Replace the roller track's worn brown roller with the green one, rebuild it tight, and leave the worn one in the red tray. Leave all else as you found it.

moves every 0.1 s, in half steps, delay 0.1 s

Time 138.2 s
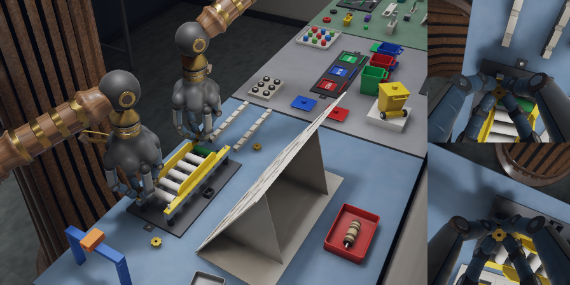C539 R451686437500600501592499539018t500482679i519499679m501520679r481500678e358634394 L486686492501600500596499528019t500519678i519501678m500481678r481500678e557553534

R500500502498602500500 L498498500502604502500
R500500500500596500500e487538583 L498498498502598500500e482450432
R498500500500594500500 L498498500500594500500e492482475
R498500502498594500500 L498498500500594500500e501494494
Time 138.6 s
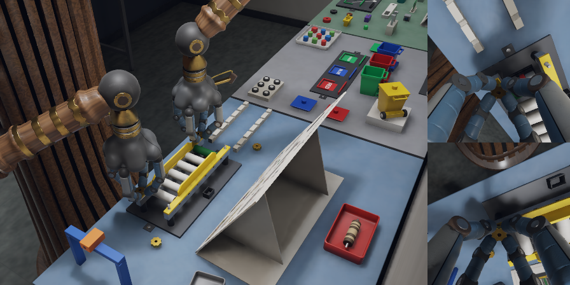C539 R451686438501600501590500456018t500482679i519500679m501519679r481500678e353643413 L486686491501600500584499446019t500518678i519500678m500480678r481500678e553542519

R500500502498594500500 L498498500500594500500e502498498
R500500500500594500500e501512538 L496498501500594500500e500498502
R500500500500592500500t500509496i488501494m499486493r512499494e506504511 L496498501500594500500t500492496i487500494m500511495r512500494e501500504
R498500500500592500500t500503498i496500498m500496498r503500498e506502501 L498498500500592500500t500498499i496500499m500503499r504500499e501498504
